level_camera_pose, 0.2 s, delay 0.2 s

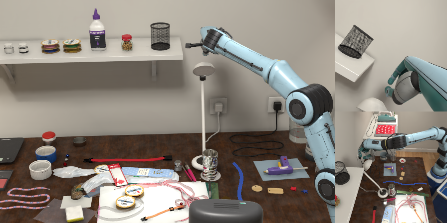R 147 639 1855, 0 80 59, 0 -59 80, 0, tips 19 42 145, 20 66 146, 7 52 86, -12 48 77, -25 47 69. Camera 1130, -1 44 90, 100 1 0
R537660714500580559500441580000t500500500i500500500m500500500r500500500l500500500

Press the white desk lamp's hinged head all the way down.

R535661718499579562499438579015t499491503i498512503m500500503r500500502l501499502
